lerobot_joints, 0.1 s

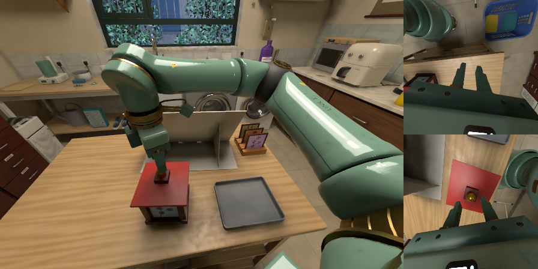R joints 112 26 -84 108 -118 119 131, 442 -74 225, -1 0 -100, -100 -1 0, 44. L joints 128 75 -88 125 164 -137 63, 371 333 275, 1 -1 -100, 68 74 0, 24. Torso joints 255. Base. Head -31 38. Camera 176 -44 502, 68 -40 -62, -51 -86 0
{"right_j1.pos": 112.4, "right_j2.pos": 26.2, "right_j3.pos": -84.4, "right_j4.pos": 107.5, "right_j5.pos": -117.6, "right_j6.pos": 119.5, "right_j7.pos": 131.3, "right_grip.pos": 40, "left_j1.pos": 128.2, "left_j2.pos": 75.2, "left_j3.pos": -88.4, "left_j4.pos": 124.9, "left_j5.pos": 164.1, "left_j6.pos": -137.1, "left_j7.pos": 62.9, "left_grip.pos": 21, "t1.pos": 255.2, "forward.pos": 0.0, "left.pos": 0.0, "turn_left.pos": 0.0, "pan.pos": -30.9, "tilt.pos": 38.1}

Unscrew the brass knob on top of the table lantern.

{"right_j1.pos": 109.5, "right_j2.pos": 26.5, "right_j3.pos": -85.3, "right_j4.pos": 108.8, "right_j5.pos": -119.5, "right_j6.pos": 117.2, "right_j7.pos": 133.0, "right_grip.pos": 40, "left_j1.pos": 128.2, "left_j2.pos": 75.2, "left_j3.pos": -88.4, "left_j4.pos": 125.0, "left_j5.pos": 164.1, "left_j6.pos": -137.1, "left_j7.pos": 62.9, "left_grip.pos": 21, "t1.pos": 255.2, "forward.pos": 0.0, "left.pos": -0.1, "turn_left.pos": 0.0, "pan.pos": -30.9, "tilt.pos": 38.1}
